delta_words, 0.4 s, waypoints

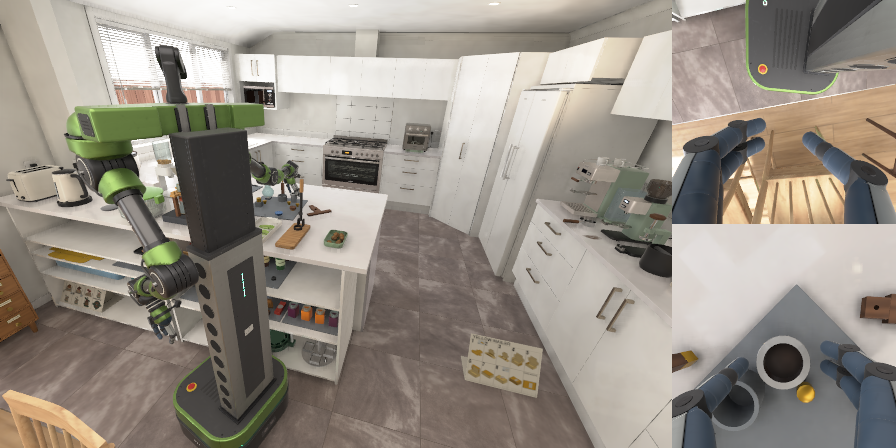R -277 702 1930, 20 97 16, 64 0 -77, 77, tips 0 -47 145, 12 47 146, -12 47 147. L -629 913 801, 0 100 0, 86 0 -51, 40, tips 0 29 145, 12 -28 146, -12 -28 146. Base. Camera 1675, 2 44 90, 100 -4 0

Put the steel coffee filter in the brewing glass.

R right 0 tipaway 0 close 15t500508500i500492500m500492500 L tipaway 0 open 1t500500500i500501500m500501500 B500500500
